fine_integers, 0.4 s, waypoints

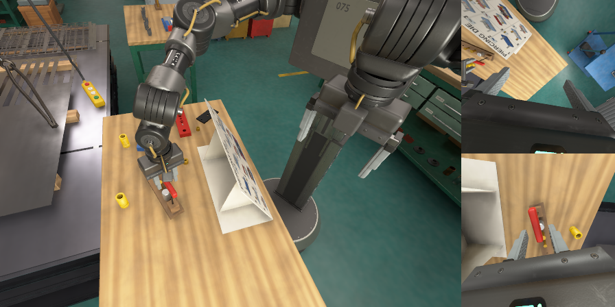R 659 -214 1045, 1 0 -100, 98 -20 1, 42. L 510 132 1342, 0 0 -100, 0 100 0, 110. Base. Camera 845 163 1635, -52 -40 -76, -67 74 6
65904,-21399,104499,24257,19823,74,4211,51048,13242,134183,15,-31377,8,11000,0,0,0

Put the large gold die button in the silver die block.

65901,-21333,105684,24286,19841,69,4211,51060,13246,134180,16,-31378,4,11000,4,-1,3
